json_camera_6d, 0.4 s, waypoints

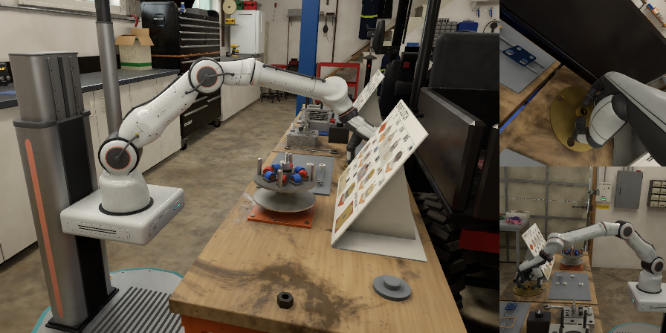R 403 10 1257, -1 94 33, 97 10 -24, 16, tips 24 40 154, 25 91 156, 9 64 89, -14 60 80, -31 60 72. Base. Camera 419, 1 -94 -33
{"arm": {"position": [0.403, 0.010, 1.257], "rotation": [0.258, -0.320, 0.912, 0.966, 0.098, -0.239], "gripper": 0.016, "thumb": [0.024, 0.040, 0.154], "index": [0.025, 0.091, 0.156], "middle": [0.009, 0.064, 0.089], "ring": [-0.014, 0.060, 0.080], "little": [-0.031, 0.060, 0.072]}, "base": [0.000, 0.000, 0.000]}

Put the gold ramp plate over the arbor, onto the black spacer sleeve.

{"arm": {"position": [0.403, 0.000, 1.254], "rotation": [0.258, -0.321, 0.911, 0.966, 0.096, -0.239], "gripper": 0.001, "thumb": [0.025, 0.052, 0.150], "index": [0.027, 0.079, 0.150], "middle": [0.009, 0.064, 0.088], "ring": [-0.014, 0.060, 0.080], "little": [-0.030, 0.060, 0.072]}, "base": [0.000, 0.000, 0.000]}
